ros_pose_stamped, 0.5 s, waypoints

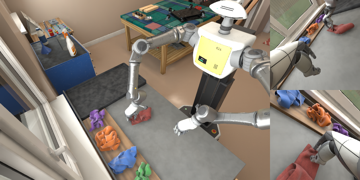R 695 -162 19, -10 2 -99, 99 -13 -10, 13, tips 15 30 134, 16 72 136, 7 47 81, -11 44 72. L 541 176 132, 0 0 -100, -87 50 0, 23, tips 14 -23 134, 17 -79 136, 7 -47 80, -11 -44 72. Base. Camera 1027 449 1061, -37 -59 -72, -81 59 -7
right_pose: {position: {x: 0.6949, y: -0.1623, z: 0.0186}, orientation: {x: -0.752, y: -0.657, z: 0.031, w: 0.040}}
right_gripper: {position: 0.0131}
right_thumb: {thumb_x: 0.0152, thumb_y: 0.0304, thumb_z: 0.1344}
right_index: {index_x: 0.0164, index_y: 0.0719, index_z: 0.1356}
right_middle: {middle_x: 0.0071, middle_y: 0.0475, middle_z: 0.0806}
right_ring: {ring_x: -0.0109, ring_y: 0.0435, ring_z: 0.0716}
left_pose: {position: {x: 0.5415, y: 0.1756, z: 0.1315}, orientation: {x: 0.502, y: -0.865, z: -0.002, w: 0.002}}
left_gripper: {position: 0.0234}
left_thumb: {thumb_x: 0.0141, thumb_y: -0.0232, thumb_z: 0.1342}
left_index: {index_x: 0.0167, index_y: -0.0787, index_z: 0.1359}
left_middle: {middle_x: 0.0068, middle_y: -0.0469, middle_z: 0.0801}
left_ring: {ring_x: -0.0108, ring_y: -0.0437, ring_z: 0.0716}
base: {forward: 0.0000, left: 0.0000, turn_left: 0.000}

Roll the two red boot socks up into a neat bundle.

right_pose: {position: {x: 0.6934, y: -0.1621, z: 0.0160}, orientation: {x: -0.752, y: -0.657, z: 0.034, w: 0.042}}
right_gripper: {position: 0.0002}
right_thumb: {thumb_x: 0.0168, thumb_y: 0.0388, thumb_z: 0.1346}
right_index: {index_x: 0.0173, index_y: 0.0616, index_z: 0.1358}
right_middle: {middle_x: 0.0070, middle_y: 0.0475, middle_z: 0.0806}
right_ring: {ring_x: -0.0109, ring_y: 0.0435, ring_z: 0.0717}
left_pose: {position: {x: 0.5419, y: 0.1754, z: 0.1315}, orientation: {x: 0.502, y: -0.865, z: -0.002, w: 0.001}}
left_gripper: {position: 0.0236}
left_thumb: {thumb_x: 0.0143, thumb_y: -0.0230, thumb_z: 0.1342}
left_index: {index_x: 0.0166, index_y: -0.0788, index_z: 0.1359}
left_middle: {middle_x: 0.0065, middle_y: -0.0470, middle_z: 0.0806}
left_ring: {ring_x: -0.0113, ring_y: -0.0437, ring_z: 0.0711}
